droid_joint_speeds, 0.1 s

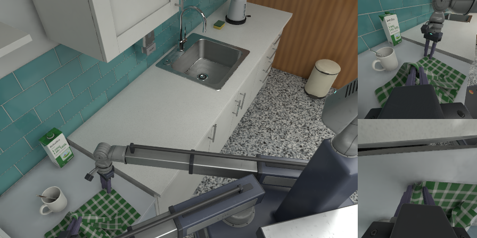R joints -70 234 237 11 -85 123, 315 681 5, -15 14 -98, -81 -59 4, 27. L joints 100 126 121 60 -107 -96, 137 774 123, 87 -14 -48, -12 -99 6, 8. Torso joints 659. Camera -328 482 1123, 66 -15 -74, -22 -98 0

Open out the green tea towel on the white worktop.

[-0.03, -0.008, -0.008, 0.00, 0.00, 0.03, 1.00, 0.00, 0.001, 0.002, 0.00, 0.00, 0.00, 0.92, 0.000]
